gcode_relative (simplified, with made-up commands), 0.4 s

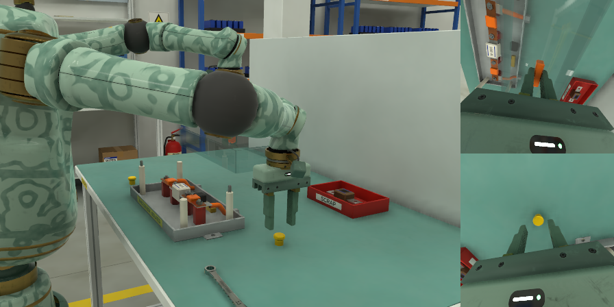R 517 -285 51, 0 0 -100, -100 1 0, 42. L 551 13 196, 1 0 -100, 100 0 1, 14. Base. Camera 25 -1007 392, 45 87 -22, 89 -46 0

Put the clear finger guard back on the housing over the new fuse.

T2 G91 G1 X-101.9 Y-16.6 Z-0.4 A0.0 B0.0 C0.0 S0.0
